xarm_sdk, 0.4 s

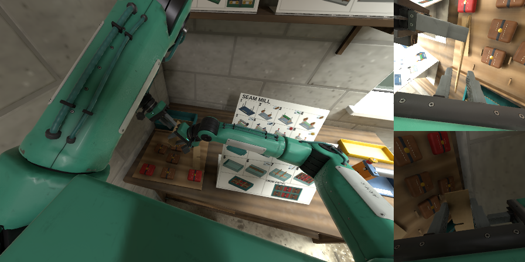R 459 237 1041, 4 77 -64, -4 64 77, 39. L 525 275 1063, 4 -64 -77, -5 76 -64, 26. Base. Head 17 49. Camera 131 23 1532, 63 19 -75, 29 -96 0
right.set_servo_cartesian([459.4, 236.5, 1040.7, 130.0, 3.2, 179.8])
right.set_gripper_position(302)
left.set_servo_cartesian([525.4, 274.9, 1063.4, -139.9, 0.0, -176.4])
left.set_gripper_position(201)
base.move(0.0, 0.0, 0.0)
head.move(17.1, 48.6)

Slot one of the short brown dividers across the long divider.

right.set_servo_cartesian([458.7, 256.4, 1060.7, 130.0, 3.2, 179.8])
right.set_gripper_position(264)
left.set_servo_cartesian([525.3, 275.3, 1063.3, -139.9, 0.1, -176.4])
head.move(17.3, 48.6)
